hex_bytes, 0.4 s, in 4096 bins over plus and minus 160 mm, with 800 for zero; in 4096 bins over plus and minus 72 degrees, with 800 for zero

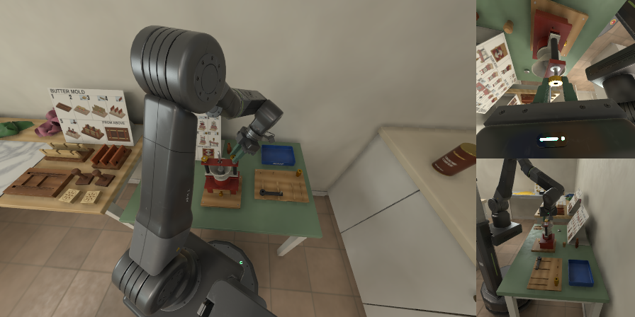R -16 512 433, -56 81 -16, 28 0 -96, 26. Base. Head -61 50. Camera 776, 0 77 64, 100 0 0

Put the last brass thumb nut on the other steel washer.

8228127F6800800800FFF800800800800800
